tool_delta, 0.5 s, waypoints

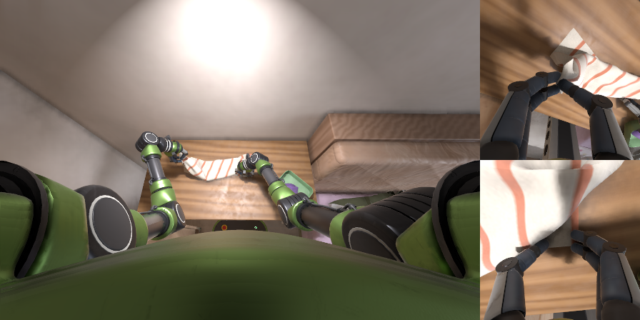R 30 1020 358, 0 100 0, 99 0 -12, 33, tips 0 -25 146, 12 24 146, -12 24 146. L -328 855 387, 0 100 0, 92 0 38, 0, tips 0 6 142, 12 -7 144, -12 -7 144. Base. Head 0 66. Camera 1820, 0 91 41, 100 0 0

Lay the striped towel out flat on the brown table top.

R500500507500500500501t500500500i500501500m500501500 L500500500t500485492i500513494m500512495 E500500
